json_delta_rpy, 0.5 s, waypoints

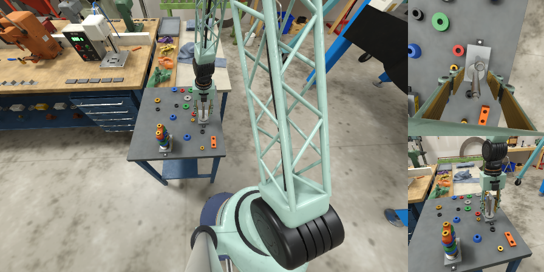R 652 179 79, 1 0 -100, -1 -100 0, 67. Camera 48 207 793, 51 -3 -86, -5 -100 0

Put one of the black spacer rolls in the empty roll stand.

{"arm": {"position": {"x": -0.4, "y": -0.3, "z": 94.4}, "rotation": {"roll": 0.0, "pitch": 0.3, "yaw": 0.0}}}
